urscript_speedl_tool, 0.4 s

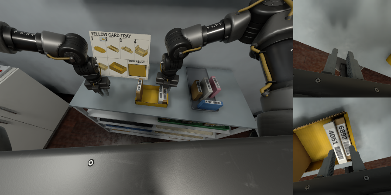R 107 481 350, 0 100 0, 98 0 -20, 32. L -252 489 330, 0 100 0, 100 0 8, 22. Base. Head -3 58. Camera 586, 0 85 53, 100 0 0

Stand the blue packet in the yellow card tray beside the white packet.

speedl(in_tool([-0.020, 0.093, -0.040, 0.00, 0.00, 0.53]), a=5) # right
rq_move(158) # right
speedl(in_tool([0.000, 0.000, 0.000, 0.00, 0.00, 0.00]), a=5) # left
rq_move(205) # left
set_base([0.000, 0.000, 0.000])
set_head([0.00, 0.00])
